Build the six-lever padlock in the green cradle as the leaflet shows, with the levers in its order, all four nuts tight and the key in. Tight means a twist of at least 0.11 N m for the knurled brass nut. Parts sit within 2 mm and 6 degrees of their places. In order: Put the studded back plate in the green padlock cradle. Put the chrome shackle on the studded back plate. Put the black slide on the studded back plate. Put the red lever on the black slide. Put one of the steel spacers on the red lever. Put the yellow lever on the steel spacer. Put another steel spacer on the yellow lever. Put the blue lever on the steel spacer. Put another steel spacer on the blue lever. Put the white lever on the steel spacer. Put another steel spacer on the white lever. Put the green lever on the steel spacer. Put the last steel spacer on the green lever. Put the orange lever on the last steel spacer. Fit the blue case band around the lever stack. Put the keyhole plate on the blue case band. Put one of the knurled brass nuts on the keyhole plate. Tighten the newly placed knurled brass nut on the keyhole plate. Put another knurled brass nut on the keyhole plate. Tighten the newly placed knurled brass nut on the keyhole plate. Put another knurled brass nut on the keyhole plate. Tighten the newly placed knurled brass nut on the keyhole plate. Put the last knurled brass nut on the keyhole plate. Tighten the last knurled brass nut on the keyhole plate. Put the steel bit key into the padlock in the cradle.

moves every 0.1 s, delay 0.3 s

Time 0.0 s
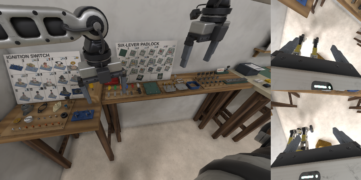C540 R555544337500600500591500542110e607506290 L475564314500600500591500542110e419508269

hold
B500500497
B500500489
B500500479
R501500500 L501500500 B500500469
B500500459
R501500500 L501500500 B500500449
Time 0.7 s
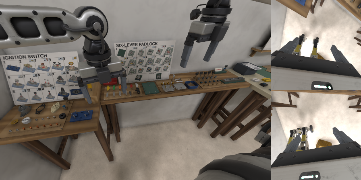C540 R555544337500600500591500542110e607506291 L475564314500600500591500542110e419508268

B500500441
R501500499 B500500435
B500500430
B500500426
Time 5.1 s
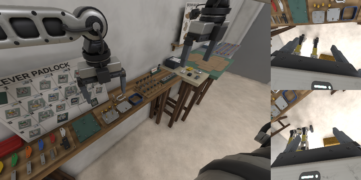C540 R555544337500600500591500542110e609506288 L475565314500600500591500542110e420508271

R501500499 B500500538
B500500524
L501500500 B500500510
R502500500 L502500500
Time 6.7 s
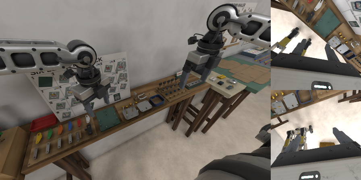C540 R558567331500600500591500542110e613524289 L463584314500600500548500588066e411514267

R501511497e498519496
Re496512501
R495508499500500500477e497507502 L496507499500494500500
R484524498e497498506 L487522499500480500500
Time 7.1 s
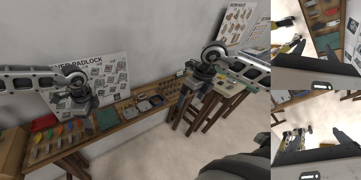C540 R560585327500600500590500543110e615549284 L453598314500600500499500600066e406519265

R476534498e494500511 L480530499500471500500
R474526501e488510516 L484523500500476500500
R474513504 L491513500500485500500
R474507505500499500500 L495509500501489500500
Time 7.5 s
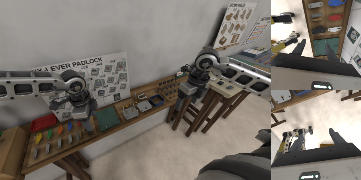C540 R555592326500600500590500543087e614551285 L449605313500600500480500598066e405521265

R473506505 L495509500500490500500
R466507507e469525521 L495510500500493500500
R453508510 L496511500500497500500
R443508512 L497510500
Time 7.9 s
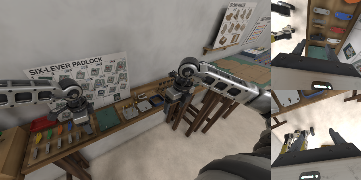C540 R544598328500600500590500544087e606560293 L445611313500600500457500590066e403524264

R439508513500499500500 L499505500500500500500
R441508512
R443508511500499501500
R450507510
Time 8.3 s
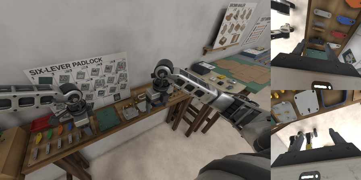C540 R522602332501600500590500544087e587572304 L444615313500600500452500588066e403527264

R461506509e470494513
R474506506e484490511 L500500500
R486508504e493493506
R493508502e498497502
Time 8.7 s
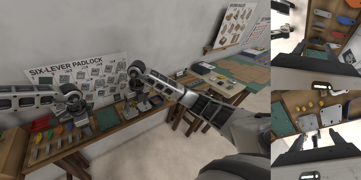C540 R499605337501600499589500545087e564575312 L444615313500600500452500588066e403527264

hold
hold
hold
hold
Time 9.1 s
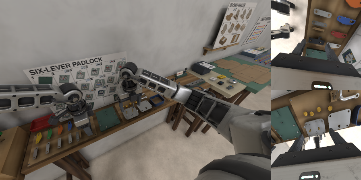C540 R493608338500600500589500545087e559572316 L444615313500600500452500588066e402527264

hold
R499508500501499500500e502498501
R499516501e504497501
R499520501e503500499 L499504501
R500520500 L498507501
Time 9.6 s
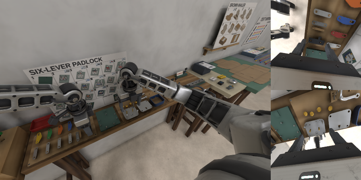C540 R493608338500600500589500545087e559572316 L444615313500600500452500588066e402527264

R500517500 L498508501500501500500
R500513500 L499507500
R500507499 L500505499
hold
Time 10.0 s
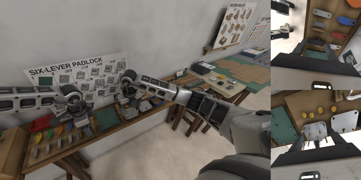C540 R493617339500600500589500546087e560572315 L443617314500600500453500588066e403528264

R500500500
R500500501500500500489 L500500500500500500488
hold
L500500500500500500494
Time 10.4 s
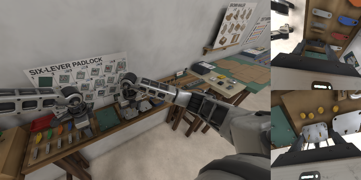C540 R493619338500600501589500546087e561573315 L443619313500600500453500588066e403529264

hold
R500500500500500500494
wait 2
R500494500 L500494500
R499489499 L499488500500501500500
R492489497 L495488498500510500500
R484493494 L490490496500522500500
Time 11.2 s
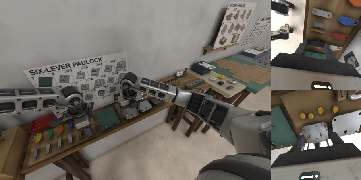C540 R493619339500600500589500546080e561573315 L443619313500600500453500588057e403529264

R473496490 L484492495500532500500
R464498487500499500500 L481493493500539500500
R459500484e462504498 L480494493500542500500
R458500484 L479494493500543500500
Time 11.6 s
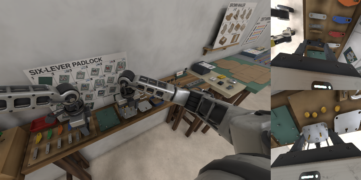C540 R489616337500600500589500546080e557572316 L441614313500600500468500595057e400527262

R464501486500499500500 L479493492500543500500
R473501490 L480493492500542500500e488494485
R483503494 L482494493500542500500
R491506497 L483495495500540501500
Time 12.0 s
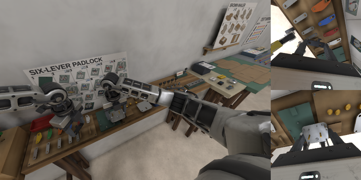C540 R472615331500600500588500547080e542573315 L432611310500600500529500596057e394526256

R496504499 L487497495499529501500
L491499496499517500500
L495500498500507500500
hold
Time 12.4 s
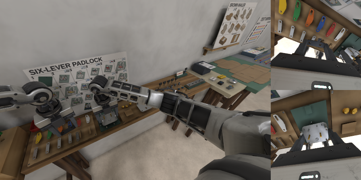C540 R464617328500600500588499548080e534573314 L424608307500600500580500560057e389525250

hold
L500500500500500500500
hold
hold
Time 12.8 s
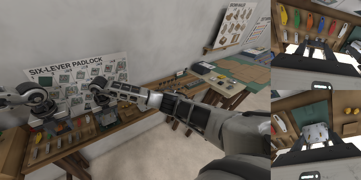C540 R464617328500600500588500548080e534573314 L422608305500600500588500548057e388525248

R499503500
R499506500
R499507500
R500507500
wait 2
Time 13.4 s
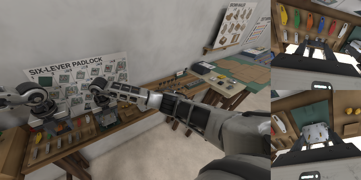C540 R463619328500600500588500548080e534573314 L421608305500600500588500547057e388525248

R500501500500500500514
R500501500500500500508
hold
hold
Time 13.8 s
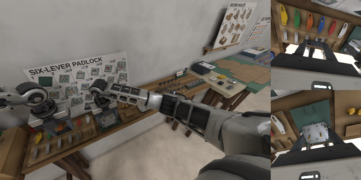C540 R463620328500600500588500548080e534574313 L421608305500600500588500548057e388525248

hold
hold
R500493500
R501483501
R502473502
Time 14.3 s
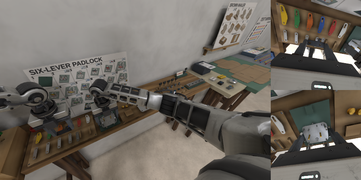C540 R463620328500600500588500548088e534574313 L421608306500600500588500548057e388525248

R504469502500503500500e503481511
R508477506500520500500e508479513
R512489509500538500500e513483511
R515496511499547500500e515493506
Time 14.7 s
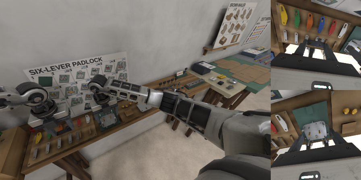C540 R464614328500600500588500548088e534571315 L422608305500600500588500548057e388525248

R517496511499548500467e515498503
R518497512500548500500e516499503
R518497513500548500500e517495504
R517497512500547500500e515496503
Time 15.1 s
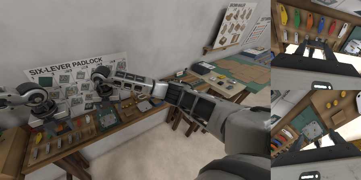C540 R468607331500600500600500502088e539565319 L421608305500600500588500548057e388525248

R517497511500547500500e514499501
R518497511500548500500e515496502
R519496513500548500500e515496502
R518496513500546500500
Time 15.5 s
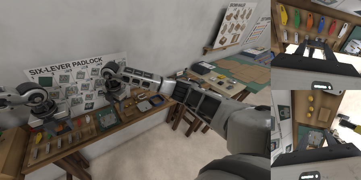C540 R476606337500600500576500435055e546563321 L422608305500600500588500548057e388525248

R518498512500545500500e513498500
R517497512500546500500e514494501
R517497512500547500500
R517498513500548500500
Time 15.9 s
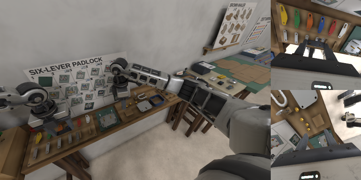C540 R484604342500600500515500401055e552563321 L421608305500600500588500548057e388525248

R518499514500547500500
R519499516500545500500
R518500518500545499500
R515500518500546500500
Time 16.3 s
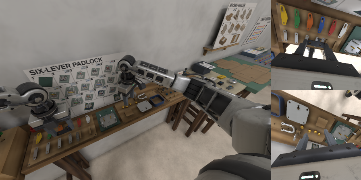C540 R492603348500600500446500416055e558562321 L421609305500600500588500548057e388525248

R512500517500547500500
R512500519500547500500
R512500520500547500500
R513500521500547500500
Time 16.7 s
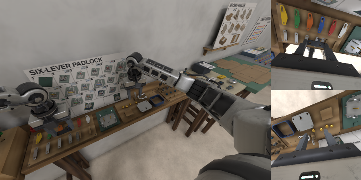C540 R499603355500600500405500470055e561563320 L421609305500600500588500548057e388525248

R513500521500548500500
R512500521500548500500e493503500
R511501520500545500500
R509505515500533499500
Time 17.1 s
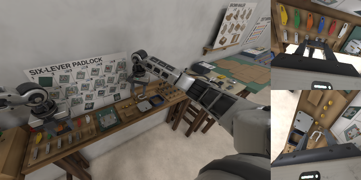C540 R505603364500600500408500540055e560563320 L421608305500600500588500548057e388525248

R505508509501519499500
R503513504501508500500
R501515501500502500500
R501515500
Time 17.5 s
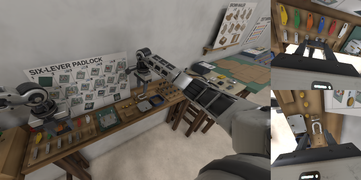C540 R510604372500600500450500587055e558564320 L422608305500600500588500548057e388525248

R500516500
R500516500
R500513500
R500508500
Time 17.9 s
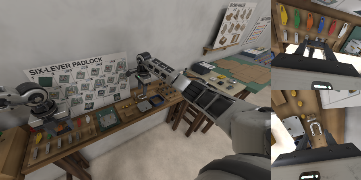C540 R510610373500600500457500590055e557566319 L421608305500600500588500548057e388525248

hold
hold
hold
hold
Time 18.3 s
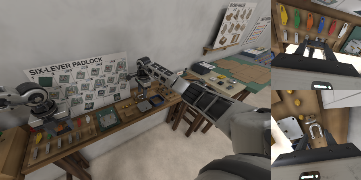C540 R510615373500600500457500590055e557567318 L421608305500600500588500548057e388525248

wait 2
R498506499500498500500
R497512499500495500500
R498514499
R499512499
R500507500
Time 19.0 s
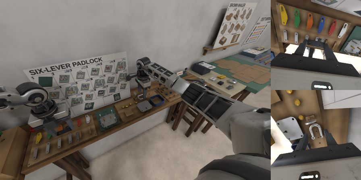C540 R510616373500600500456500590055e557568318 L421608305500600500588500548057e388525248

hold
R500500500
R500500500500500501484
hold
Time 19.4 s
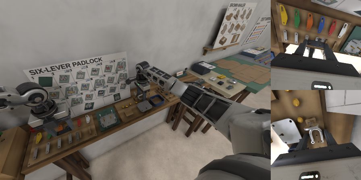C540 R509621373500600500453500588055e556569318 L421608305500600500588500548057e388525248

R500500500500500500500
hold
R500500500500500500493
R500500500500500500504
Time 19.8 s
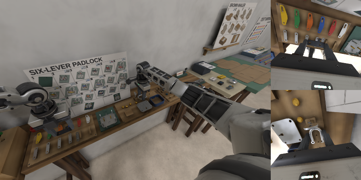C540 R509621373499600500453500588043e556569318 L421608305500600500588500548057e388525248

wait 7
R500493500
R500485500
R500475500
R499469500
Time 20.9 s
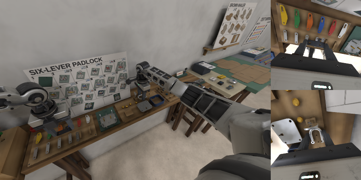C540 R509621372500600500453500588043e556569318 L421608305500600500588500548057e388525248

R499466498500498500500
R497468495500493500500
R494480489500478500500
R491492484500463500500
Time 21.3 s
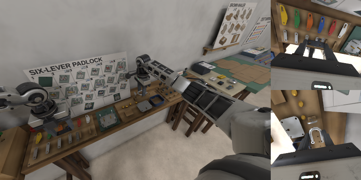C540 R509610372500600500452500588043e557566319 L421608305500600500588500548057e388525248

R489499481500455500500
R488500480500454500500
R487500479500454500500
R487500479499454500500e500502499
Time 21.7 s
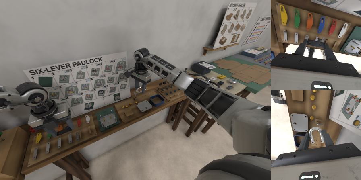C540 R506603367500600501422499562043e559563320 L421608305500600500588500548057e388525248

R487500479499454500500
R487500479500454500500
R487500482501454500500
R486501485500454500500
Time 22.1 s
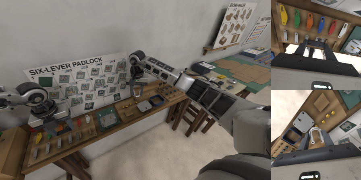C540 R501603358500600500400500496043e560563320 L421608305500600500588500548057e388525248

R483501487500454500500
R481501488500454500500
R480502490500454500500
R480502493500454500500
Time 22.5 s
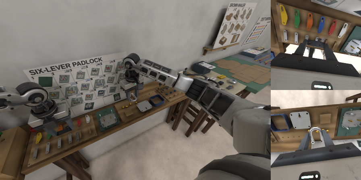C540 R495603350500600500426500433043e560562320 L421608305500600500588500548057e388525248

R479503494500454500500
R479502494500454500500
R479502494500454500500
R479502495500454501500
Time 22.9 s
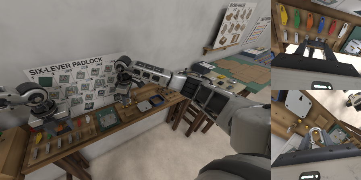C540 R486604346500600500487500401043e554560322 L421608305500600500588500548057e388525248

R479503494499454500500
R480503494500454500500e481497500
R480503495500454500500e482498499
R480502495500454501500e482497499
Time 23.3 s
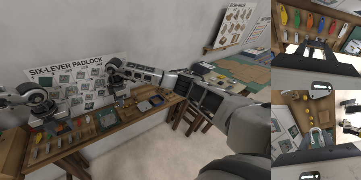C540 R477605344500600500554500416043e547558323 L422608305500600500588500548057e388525248

R479502494500453501500
R479502494500453500500
R480502495501454500500
R482503496501456500500
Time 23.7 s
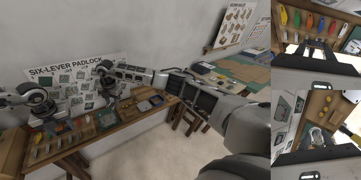C540 R468607341500600500596500471043e538556323 L422608305500600500588500548057e388525248

R486505496500467500500
R491507497500480500500
R495510499500491500500
R498512500
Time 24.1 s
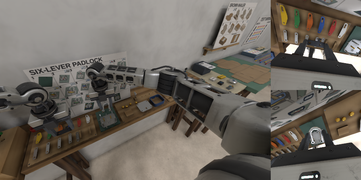C540 R459608339500600500593500536043e530554322 L421608305500600500588500548057e388525248

R500508499
hold
hold
R500500500
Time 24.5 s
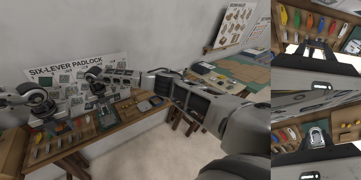C540 R457613338500600500588500547043e527555321 L422608305500600500588500548057e388525248

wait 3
R499504500500499500500
R499509500
R500511500500499501500
R500510500
R500510500500500500500
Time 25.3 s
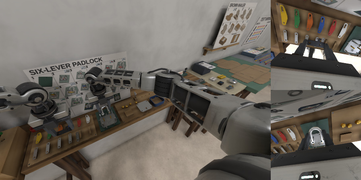C540 R457613338500600500588500548043e527555320 L421608305500600500588500548057e388525248

R500509500
R500506500
hold
hold
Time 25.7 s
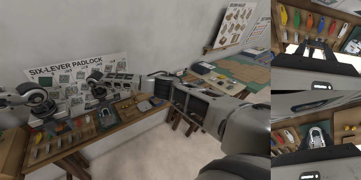C540 R457618338500600500587500548043e527557320 L421608305500600500588500548057e388525248

R500500500500500500514
R500500500500500500508
hold
hold
